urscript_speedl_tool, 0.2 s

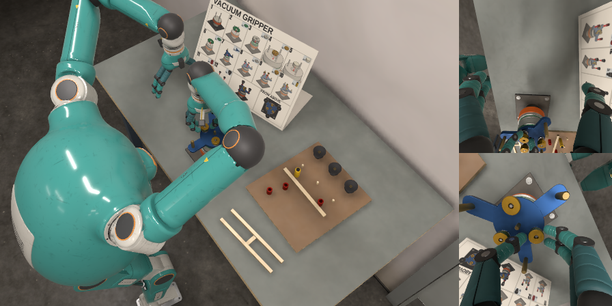R -80 1134 770, 0 100 0, -100 0 -4, 27, tips 0 -23 145, 12 21 147, -12 21 146. L -168 1120 931, -1 100 0, 82 1 57, 126, tips 0 84 140, 12 -83 141, -12 -83 141. Base. Camera 1284, 0 86 51, 100 0 0

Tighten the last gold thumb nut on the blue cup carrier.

speedl(in_tool([0.000, 0.000, -0.021, 0.00, 0.00, 0.00]), a=5) # right
rq_move(197) # right
set_thumb([0.000, -0.008, 0.000]) # right
set_index([0.000, 0.000, 0.000]) # right
set_middle([0.000, 0.000, 0.000]) # right
speedl(in_tool([0.000, 0.000, 0.000, 0.00, 0.00, 0.00]), a=5) # left
rq_move(0) # left
set_thumb([0.000, 0.000, 0.000]) # left
set_index([0.000, 0.000, 0.000]) # left
set_middle([0.000, 0.000, 0.000]) # left
set_base([0.000, 0.000, 0.00])
